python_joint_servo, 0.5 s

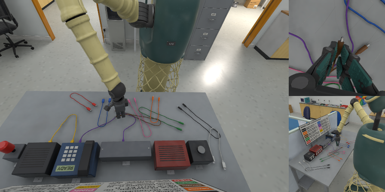R joints 130 32 8 122 -79 -28 130, 587 -327 883, 0 0 -100, -96 -28 0, 11. Torso joints 731. Base. Camera 1024 -234 1593, -64 7 -77, 3 100 6
arm.servo_j([2.276, 0.567, 0.143, 2.125, -1.371, -0.483, 2.276])
arm.gripper.move(0.011)
torso.move(0.731)
base.move(0.000, 0.000, 0.000)

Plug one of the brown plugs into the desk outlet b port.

arm.servo_j([2.246, 0.590, 0.236, 2.084, -1.338, -0.563, 1.935])
arm.gripper.move(0.000)
